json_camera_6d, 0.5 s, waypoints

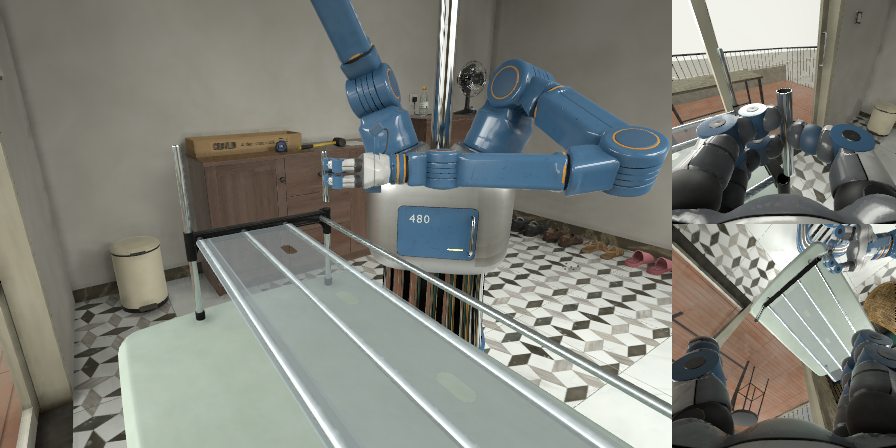R -163 -388 601, 2 95 32, 97 6 -22, 115, tips 0 -72 116, 15 70 117, -15 70 117. L -12 -107 779, -100 0 6, 6 -32 95, 2, tips 0 13 106, 15 -11 110, -15 -12 110. Camera 1141, -2 -95 -32
{"right": {"position": [-0.163, -0.388, 0.601], "rotation": [0.229, -0.311, 0.922, 0.973, 0.056, -0.223], "gripper": 0.115, "thumb": [0.000, -0.072, 0.116], "index": [0.015, 0.070, 0.117], "middle": [-0.015, 0.070, 0.117]}, "left": {"position": [-0.012, -0.107, 0.779], "rotation": [-0.016, -0.948, -0.319, 0.055, -0.320, 0.946], "gripper": 0.002, "thumb": [0.000, 0.013, 0.106], "index": [0.015, -0.011, 0.110], "middle": [-0.015, -0.012, 0.110]}}

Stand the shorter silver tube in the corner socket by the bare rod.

{"right": {"position": [-0.163, -0.388, 0.601], "rotation": [0.229, -0.311, 0.922, 0.973, 0.056, -0.223], "gripper": 0.115, "thumb": [0.000, -0.072, 0.116], "index": [0.015, 0.070, 0.117], "middle": [-0.015, 0.070, 0.117]}, "left": {"position": [-0.012, -0.097, 0.774], "rotation": [-0.018, -0.948, -0.319, 0.055, -0.319, 0.946], "gripper": 0.000, "thumb": [0.000, 0.002, 0.096], "index": [0.015, 0.000, 0.102], "middle": [-0.015, -0.002, 0.102]}}
